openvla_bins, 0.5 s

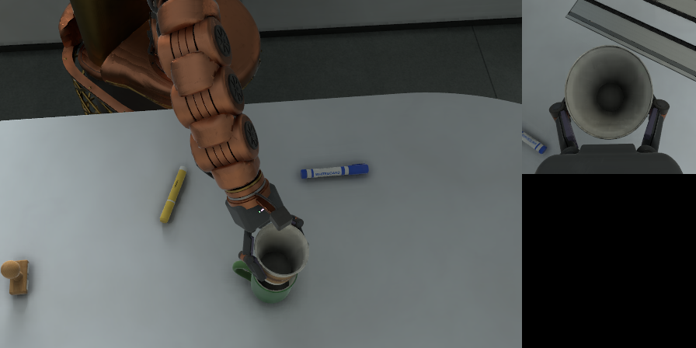R 31 136 945, 38 81 44, -79 53 -31, 76. Camera 1081, 7 -43 -90

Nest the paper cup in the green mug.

127 142 157 128 128 128 199
